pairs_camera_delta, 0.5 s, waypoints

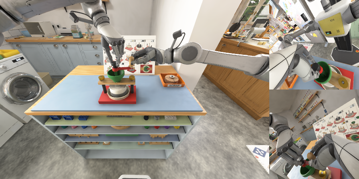R -8 -137 424, -92 38 4, -22 -61 76, 17, tips 15 30 134, 26 63 135, 8 64 135, -12 46 60. L -91 -123 408, 1 78 63, -77 -40 50, 15, tips 15 -29 134, 17 -71 135, 7 -49 67, -11 -47 60. Camera 383, 0 -77 -63

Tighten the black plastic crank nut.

R: position x=+0 y=+0 z=+0 grip=-14 thumb thumb_x=-2 thumb_y=+25 thumb_z=-8 index index_x=-3 index_y=-14 index_z=-6 middle middle_x=-2 middle_y=-8 middle_z=-3 ring ring_x=+0 ring_y=+0 ring_z=+0 | L: position x=+1 y=+0 z=-1 rotation rx=+0.0 ry=+0.1 rz=+0.4 grip=+5 thumb thumb_x=+0 thumb_y=+4 thumb_z=+0 index index_x=+0 index_y=-4 index_z=+0 middle middle_x=+0 middle_y=+0 middle_z=+0 ring ring_x=+0 ring_y=+0 ring_z=+0
